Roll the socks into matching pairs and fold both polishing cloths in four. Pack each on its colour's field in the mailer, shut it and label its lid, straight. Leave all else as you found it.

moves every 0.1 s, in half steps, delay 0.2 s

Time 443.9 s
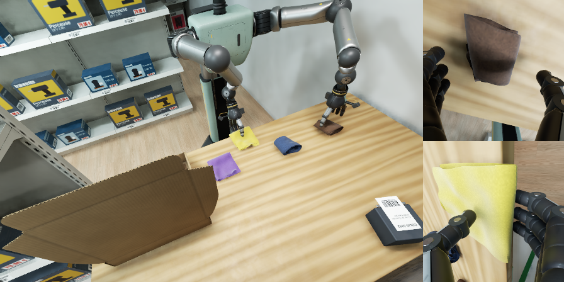C548 R516700436520583447470556577044t500468645i523530647m500530647r477531647e495585426 L633685434505600496420502439110t500563647i523435648m500435648r477435648e635583504

R497494508t500505500i500495500m500495500r500495500 L502514500502498498500
R497494508t500506500i500494500m500494500r500494500 L500516502
R495496507t500505500i500495500m500495500r500495500 L498514502502500498500
R495496507t500505500i500495500m500495500r500495500 L498512500503500496500
Rt500505500i500495500m500495500r500495500 L498506500
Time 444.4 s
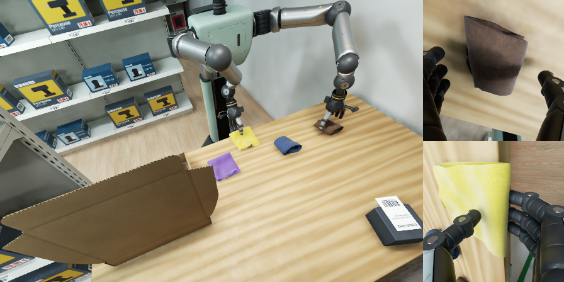C548 R516699438520583447470556577028t500476645i523522647m500522647r477522647e496585427 L634690434506600499421504439118t500568645i523433647m500433646r477433647e634585501

Rt500505500i500495500m500495500r500495500
Rt500504499i500498500m500498500r500498500
Rt500508498i500496499m500496499r500496499
Rt500511496i500494498m500494498r500494498
hold
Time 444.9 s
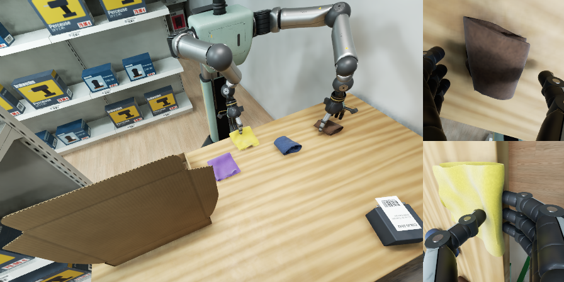C548 R516699438520583447470556577017t500483644i523517646m500517646r477517647e497585428 L634691434508600499421506439118t500569645i523433647m500433646r477433647e633585500

Rt500506498
Rt500501500i500499500m500499500r500499500
Rt500498502i500501501m500500501
Rt500497502m500501501r500501501
Rt500497502
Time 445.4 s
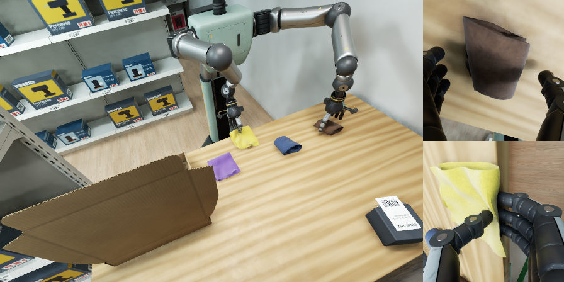C548 R516699438520583447470556577004t500490642i523512645m500512645r477512645e497585428 L634691434508600499421506439118t500569645i523433647m500433646r477433647e633585500

hold
Rt500498501
Lt500499500
R498500500502500502500 L498502502
R498500500508500503500 L498506500500498502500m500501501
R498500500512500504500t500498501i500501501m500501501r500501501 L500510500i500501500r500501500
R498500498512500504500t500497501i500502501m500502501r500502501 L498512500500500502500m500502500
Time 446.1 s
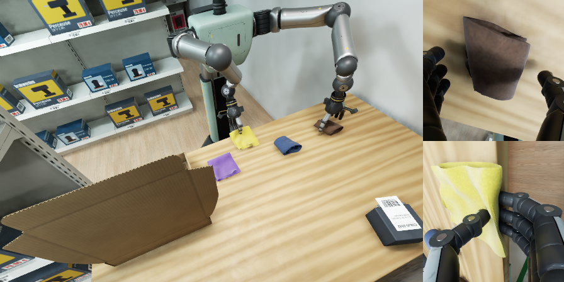C548 R516699438519584449470554579008t500487644i523513646m500513646r477513646e494584426 L634692433507600499422505438117t500568645i523433647m500433646r477433647e633586500

R498500498512500504500t500496501i500503501m500503501r500503501 L498514500t500498500m500501500
R500498500512500504500t500498500i500501500m500501500r500501500 L500514500t500495501i500502500m500503500r500502500
Rt500498500 L500514502500500502500t500500499i500499500m500499500r500499500
R497500504498500500500t500501500i500499500m500498500r500498500 L500514502t500497500i500501500m500502500r500501500
R495500507492500497500t500503499 L500512500500500502500t500502500i500500499m500500499r500500499
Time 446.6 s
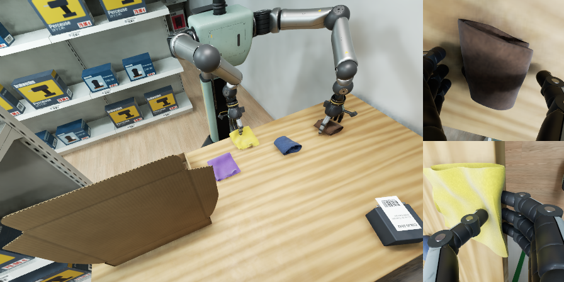C548 R516699437516589458468545583014t500484645i523515647m500515647r477515647e485582421 L634696433505600499421504438112t500565645i523435647m500435647r477435647e633588499

R495500507490500497500t500507498i500497499m500497499r500497499 L500510500t500499501i500501500m500501500r500501500
R495500505490500497500t500511496i500494498m500495498r500495498 Lt500501500
R495500505488500496500t500510496m500495498r500495498 Lt500496499i500503500m500504500r500503500
R497500506491500495500i500495499r500496499 Lt500496499i500505500m500505500r500505500
R497500508493500495500t500506498m500496499r500497499 L498498502m500505500
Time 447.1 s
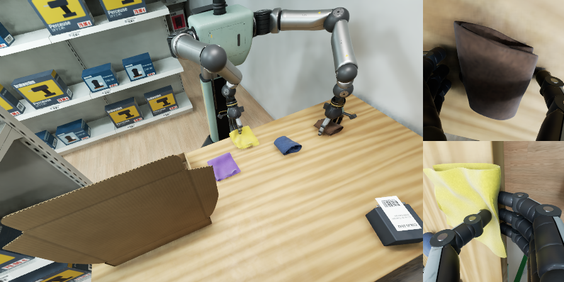C548 R515700438518585450469553579003t500491643i523511645m500512646r477511645e494585425 L635698433504600499421503438111t500565645i523436647m500436647r477436647e633590499

R497500506494500497500 Lt500498500i500504500m500504500r500504500
Rm500495499 Lt500498500i500503500r500503500
R498498502r500498500 Lt500498500
Rt500506498i500498500 Lt500498500m500502500
Rr500498500 Lt500501500m500501500
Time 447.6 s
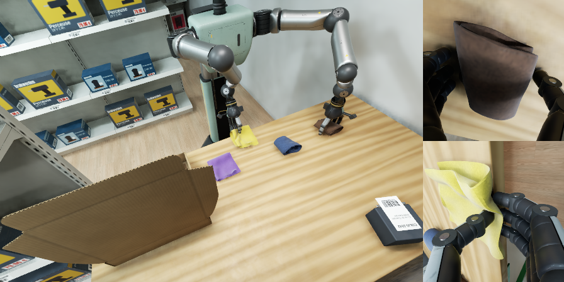C548 R516700439520582447471557577003t500492643i523509645m500512646r477509645e498587428 L635699433504600499421503438101t500561645i523442647m500442647r477442647e633590499

Ri500498499m500494498 Lt500498500i500504500m500503500r500504500
Ri500498499m500493498r500498499 Lt500499500i500501500m500501500r500501500
Rt500507497 Lt500494500i500503500m500503500r500503500
Rr500498499 Lt500498500
Lt500499500i500501500m500501500r500501500
Lt500496500i500503500m500503500r500503500
Lt500499500i500502500m500501500r500502500
Lt500496500i500504500m500504500r500504500
Lt500499500i500501500m500501500r500501500
Lt500495500i500503500m500504500r500503500
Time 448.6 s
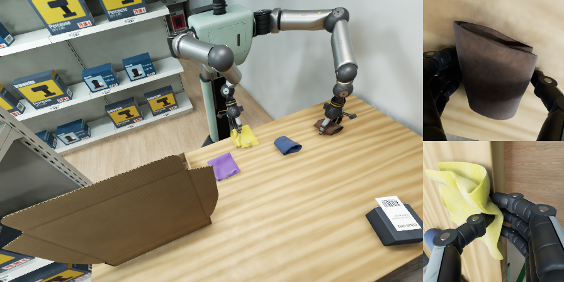C548 R515700439520582447471557577002t500492643i523507645m500512647r477507645e498587428 L635699433504600499421503438089t500555645i523448647m500448646r477448647e633590499

Lt500499500m500501500
Li500501500m500501500r500501500
Lt500495500i500503500m500503500r500503500
Lt500499500
Lt500496500i500504500m500503500r500504500
Lt500497500i500502500m500502500r500502500
Lt500501500
Lt500498500
Lt500497500i500503500m500503500r500503500
Lt500492500i500505500m500505500r500505500
Lt500489500i500507500m500507500r500507500
Lt500489500i500507500m500507500r500507500
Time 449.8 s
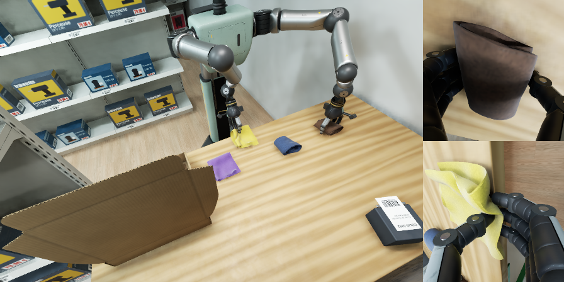C548 R515700439520582447471557577002t500492643i523507645m500512647r477507645e498587428 L635699433504600499421503438077t500549645i523453647m500454646r477453647e633590499

Lt500491499i500506500m500506500r500506500
Lt500490499i500508500m500508500r500508500
Lt500491499i500508500m500508500r500508500
Lt500492499i500508499m500508499r500508499
Lt500493499i500507499m500508499r500508499
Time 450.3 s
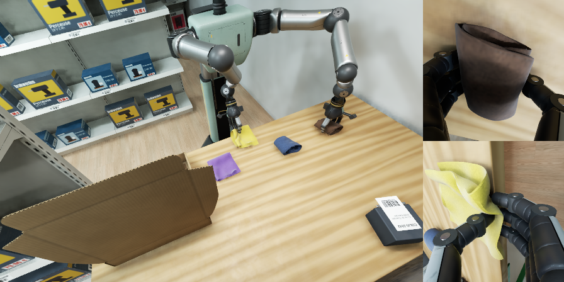C548 R515700439520582447471557577002t500492643i523507645m500512647r477507645e498587428 L635699433504600499421503438055t500536644i523463647m500463646r477463647e633590499

Lt500494499i500506499m500507499r500507499
Li500505500
Lt500493499i500506500m500506500r500506500
hold
Lt500497500
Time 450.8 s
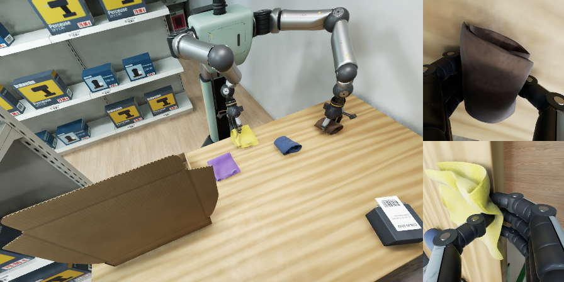C548 R515700439520582447471557577002t500492643i523507645m500512647r477507645e498587428 L635698433504600499421503438038t500528643i523472646m500472645r477472646e633590499

hold
Lt500501501
hold
Lt500502501i500500501m500501501
Lm500500501r500500501
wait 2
Lm500501500r500501500
R498494500 L498490502
R498482500 L498476502500502500500
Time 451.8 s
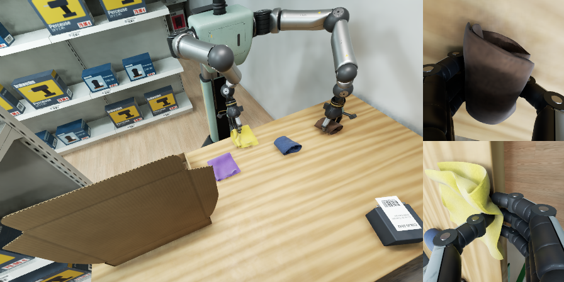C548 R515700439520582447471557577002t500492643i523507645m500512647r477507645e498587428 L635699433504600499421503438034t500527644i523476647m500476647r477475647e633590499

R498472498r500498500 L496462501
R499466494502500502500e479462493 L494458503498502500500
R501464492 L494456501498502502500
R501462492i500499500 L492454501500504502500
R501462492m500493498 L492454501
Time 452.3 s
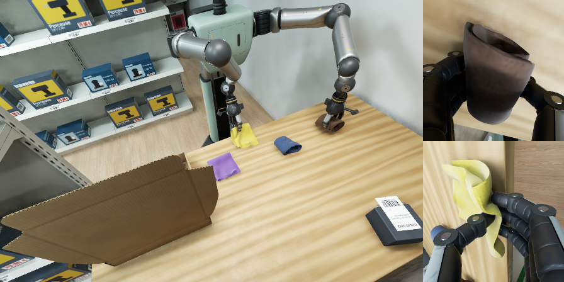C548 R516694438519583448470556577001t500493643i523507645m500512647r477507645e496581428 L634691433504600498420502439033t500527644i523476647m500476647r477476647e634587501

R499460490502500500500 L490454499500504500500
R500460488i500499500 L489454494498504498500
R500460484502500500500 L485454488496504497500e494474499
R499460480504500501500 L478452483496506497500
R499460476504500501500 L471450476496506497500
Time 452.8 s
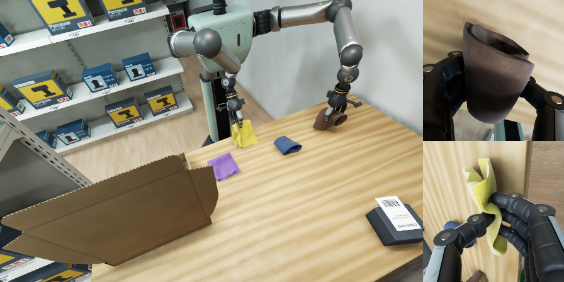C548 R516683435519584449470555578001t500493643i523506645m500512647r477506645e488570426 L632679432504600497418502442033t500527644i523476647m500476647r477476647e634581503

R497460473504500501500r500498499 L466452469496506497500
R498460471504500501500 L462456469496506497500
R498460469504500501500e436466496 L460458467494506499500
R498460467504500501500e438470498 L458462464494506499500
R498460467r500499500e438478496 L458468464494506497500
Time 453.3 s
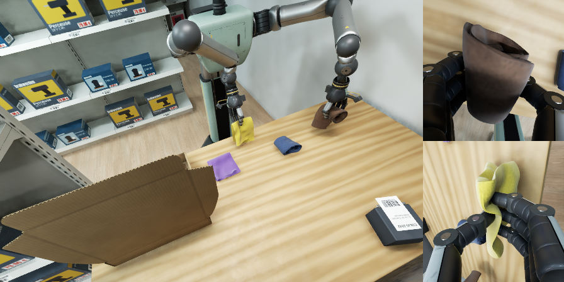C548 R517672426518586452469551580001t500493643i523506645m500512647r477506645e468559422 L623666423506600492415501447033t500527644i523476647m500476647r477476647e630573499

R496464467502500502500 L456474466494506497500
R496464465502500502500 L456478470496508497500
R498466467502500500500 L457482474498508500500
R498466467502500500500 L457484474498506500500
R496468467 L457486474498506500500
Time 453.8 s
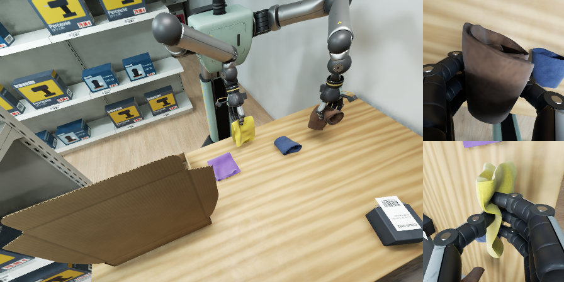C548 R516663418517587454468549581001t500493643i523506645m500512647r477506645e456554422 L613660415507599488412500453033t500527644i523476647m500476647r477476647e626570494

R496470467 L457490476498508500500
R496472469502500500500 L457490476498508500500
R496472469 L457490476498506500500
R496474469 L456492478498506498500
R496476471500500500500 L458494480498506498500
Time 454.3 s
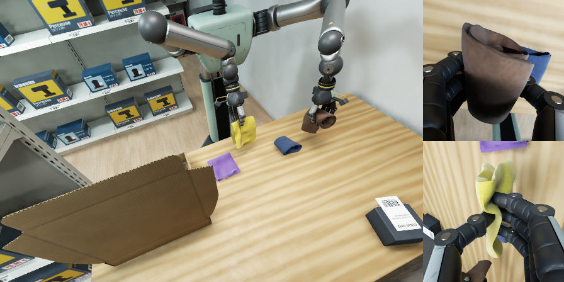C548 R516654408517588456468547582001t500493643i523506645m500512647r477506645e443551423 L601657407506599486409500459033t500527644i523476647m500476647r477476647e618569485

R495478473 L462492481498504500500
R495482475 L466494483498504500500
R495484477500500500500e487496504 L466496485498506500500
R494488483 L473498490
R497492494
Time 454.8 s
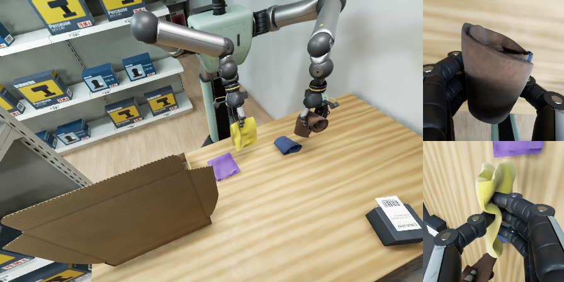C548 R515649401517588456468547583001t500493643i523506645m500512647r477506645e439551424 L591656402507599485407500463033t500527644i523476647m500476647r477476647e613568481

L498498502
hold
hold
hold
hold
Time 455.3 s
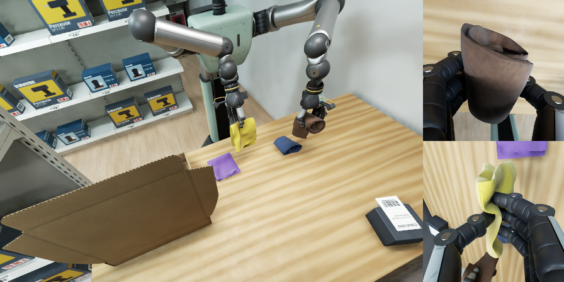C548 R514648399517588456468547582001t500493643i523506645m500512647r477506645e437550425 L589656400506599484407500464033t500527644i523476647m500476647r477476647e612568479

R498498502502500500500 L500500502
hold
hold
hold
hold
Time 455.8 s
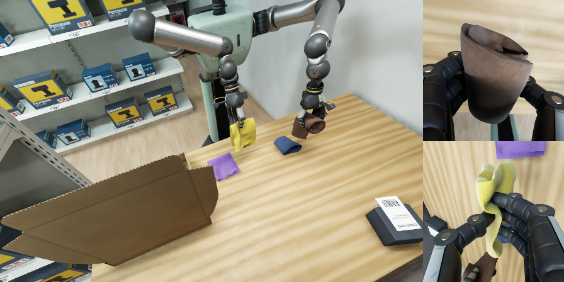C548 R514648399516589457468546583001t500493643i523506645m500512647r477506645e437550425 L589656400506599484407500464033t500527644i523476647m500476647r477476647e612568479

hold
hold
hold
hold
B500498500
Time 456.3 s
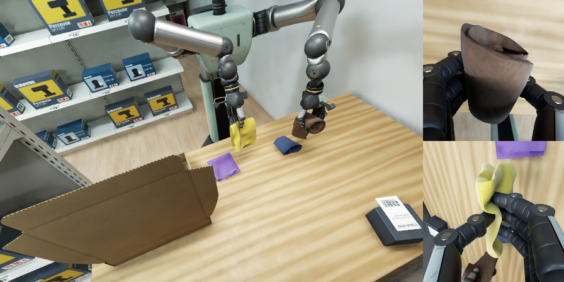C548 R514648399516589457468546583001t500493643i523506645m500512647r477506645e437550425 L589656400506599484407500464033t500527644i523476647m500476647r477476647e612568479

B500491500
B500483500
R494500499 L494496501 B501475500
B501467500
B501460500
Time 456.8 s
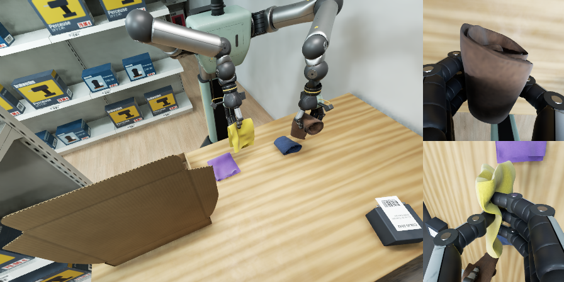C548 R509648397516589457468546583001t500493643i523506645m500512647r477506645e431550422 L584656398506599484407500464033t500527644i523476647m500476647r477476647e605568476

B501454501
B501448501
L498498502 B501443500
B501438500
B501435500
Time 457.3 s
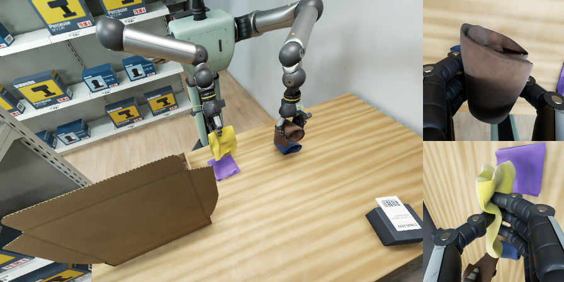C548 R485648386516589457468546583001t500493643i523506645m500512647r477506645e407550412 L559656388506599484407500464033t500527644i523476647m500476647r477476647e581568467

B501432500
B501431500
B501428500
B501430500
B501432500
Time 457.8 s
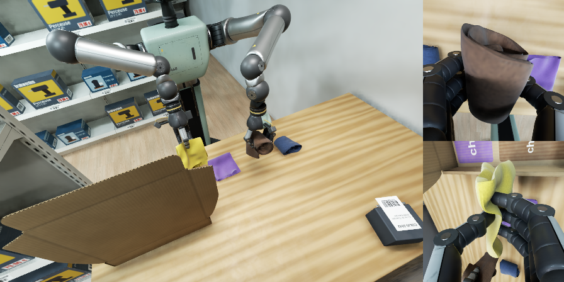C548 R453648374516589457468546583001t500493643i523506645m500512647r477506645e380550401 L528656376506599484407500464033t500527644i523476647m500476647r477476647e554568456

B502432500
B502436500
B501439500
B501443501
B501448501
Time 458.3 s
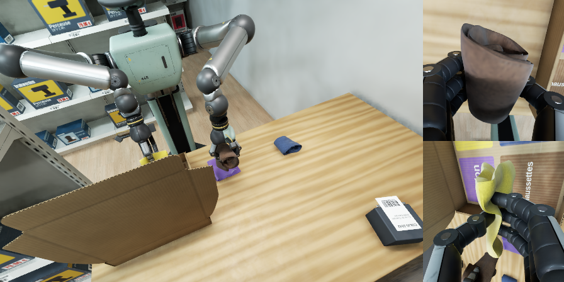C548 R419648359517589457468546583001t500493643i523506645m500512647r477506645e345550387 L494656361506599484407500464033t500527644i523476647m500476647r477476647e520568441

B501454500
B500462500
B500469500
B501476500
B501484500
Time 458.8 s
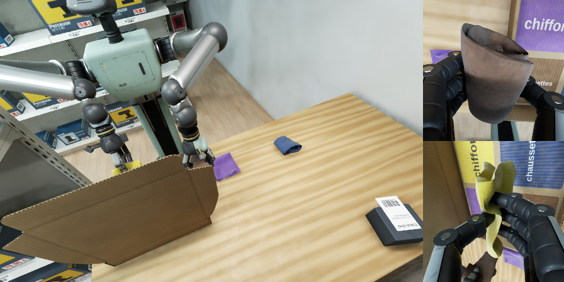C548 R394648349517589457468546583001t500493643i523506645m500512647r477506645e317550375 L469656351507599484407500463033t500527644i523476647m500476647r477476647e492568430

B500492500
hold
hold
hold
hold
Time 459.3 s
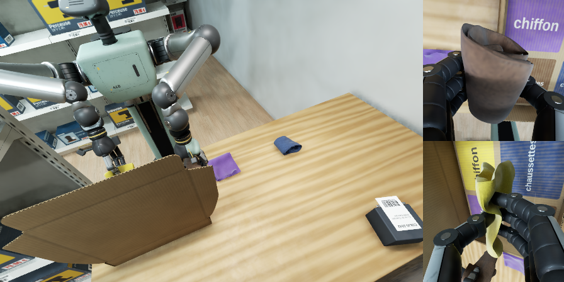C548 R391648348517589457468546583001t500493643i523506645m500512647r477506645e313550373 L465656350506599484407500463033t500527644i523476647m500476647r477476647e488568429

hold
hold
hold
hold
hold
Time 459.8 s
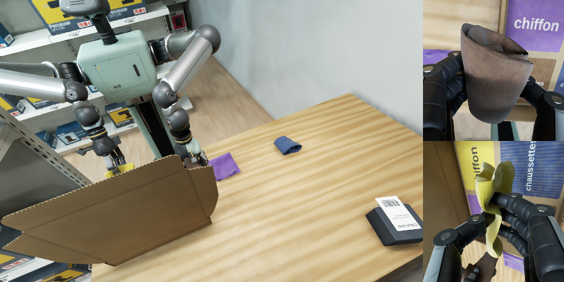C548 R390648348517589457468546583001t500493643i523506645m500512647r477506645e313550373 L465656350506599484407500464033t500527644i523476647m500476647r477476647e488568428

hold
hold
hold
hold
hold
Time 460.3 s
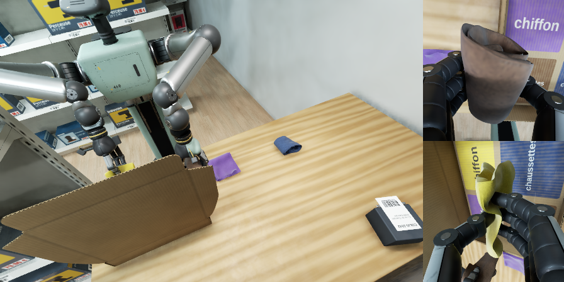C548 R391648348517589457468546583001t500493643i523506645m500512647r477506645e313550373 L465656350506599484407500464033t500527644i523476647m500476647r477476647e488568428

hold
hold
L492500511
L486504518502500500500
L483504522
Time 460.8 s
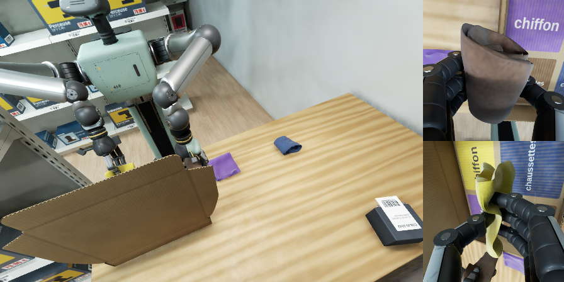C548 R391648348517589457468546583001t500493643i523506645m500512647r477506645e313550373 L465656350506599484407500463033t500527644i523476647m500476647r477476647e488568428

L481504524504500501500e496494499
L481506526504500503500e494486501
L479508525504500503500e494490499
L481510524
L479512523504500501500
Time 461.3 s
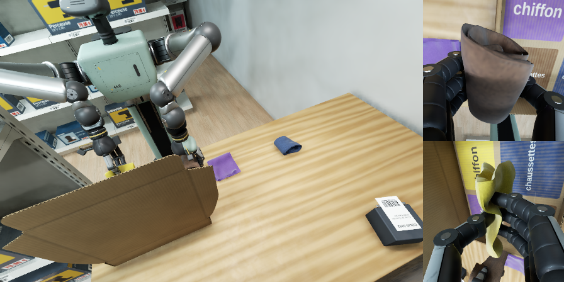C548 R391648348517589457468546583001t500493643i523506645m500512647r477506645e313550373 L460658356505599487407500463033t500527644i523476647m500476647r477476647e488567430

L477514523504502503500
L475516521504502503500
L477518523504500503500
L479520521504500501500
L479522521504500501500
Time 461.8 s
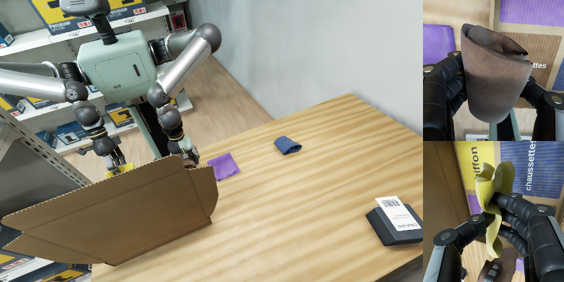C548 R391648348517589457468546583001t500493643i523506645m500512647r477506645e313550373 L454663362504599490407500464033t500527644i523476647m500476647r477476647e488568429

L477524519506500503500
L478526517
L480530516504500503500
L478532513504500503500
L479532507504500501500
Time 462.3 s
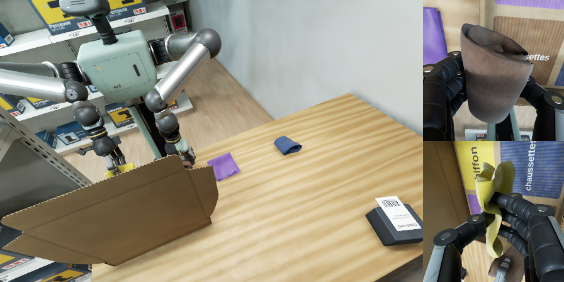C548 R390648348517589457468546583001t500493643i523506645m500512647r477506645e313550373 L448670367502600495407500464033t500527644i523476647m500476647r477476647e488572427

L477532503504500501500
L478528499
L476528497
L475530493
L473528490
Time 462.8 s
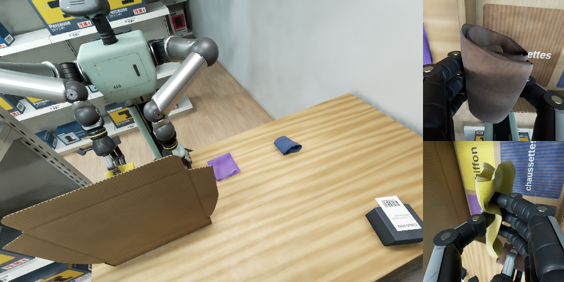C548 R390648348517589457468546583001t500493643i523506645m500512647r477506645e313550373 L442679367501600497407500464033t500527644i523476647m500476647r477476647e484577422

L473526492
L474524495
L474524495
L475522493
L477522493
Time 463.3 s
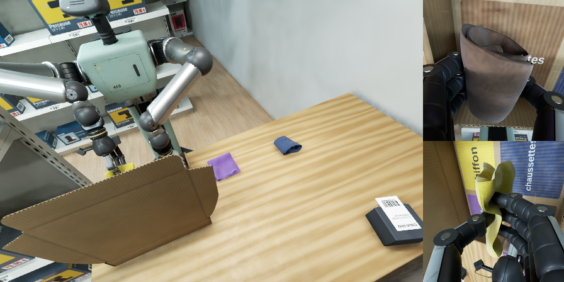C548 R390648348517589457468546583001t500493643i523506645m500512647r477506645e313550373 L435687365501600497407500464033t500527644i523476647m500476647r477476647e478583417

L477522493
L481520493
L482522498
L488520498
L494520501
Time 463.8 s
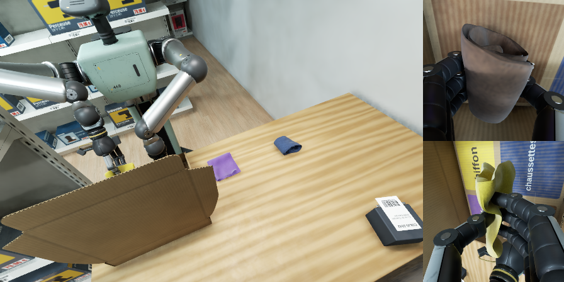C548 R390648348517589457468546583001t500493643i523506645m500512647r477506645e313550373 L430693362501600497407500464033t500527644i523476647m500476647r477476647e474586414

L502520502
hold
L502502502
hold
hold
